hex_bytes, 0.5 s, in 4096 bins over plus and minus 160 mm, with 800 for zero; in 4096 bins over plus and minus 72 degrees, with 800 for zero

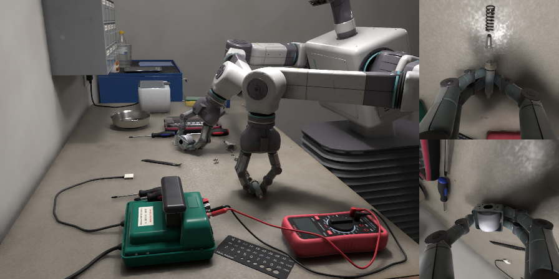R -64 347 981, -54 84 11, 63 48 -61, 47, tips 0 -33 145, 12 31 146, -12 31 147. L 117 364 711, 0 100 0, 99 0 13, 12, tips 0 16 146, 12 -13 147, -12 -13 147. Camera 381, 1 33 94, 100 -2 0

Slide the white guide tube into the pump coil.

7F17E87CC800800800C358008B77AB8007667CD80075D7CB7F87FE7C8800800800FFF8006CE7318008E77748008E6774
